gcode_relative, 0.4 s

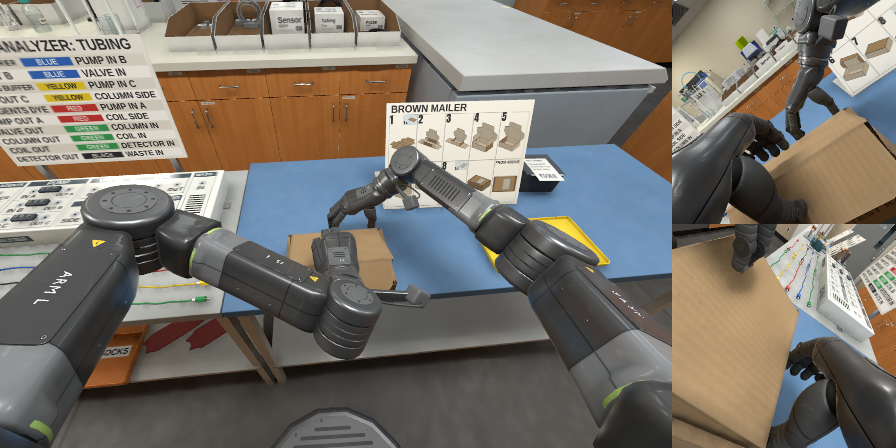R 550 -70 858, -7 11 -99, -1 99 11, 72, tips 15 3 125, 21 90 125, 4 91 125, -12 91 121, -27 92 108. L 402 -33 937, 41 2 -91, -91 -4 -41, 60, tips 14 -7 124, 21 -82 126, 4 -82 125, -13 -83 121, -28 -85 110. Base. Head -3 46. Camera 88 -5 1396, 67 -3 -74, -5 -100 0

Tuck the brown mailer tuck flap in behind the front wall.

T1 G91 G1 X0.0 Y0.0 Z0.0 A0.0 B0.0 C0.0 S72.8
T1 M100 (thumb) -0.1 2.3 0.0
T1 M100 (index) 0.1 1.1 0.7
T2 G91 G1 X6.8 Y0.2 Z-5.5 A-0.1 B-1.6 C0.1 S44.8
T2 M100 (thumb) 0.5 -2.5 0.9
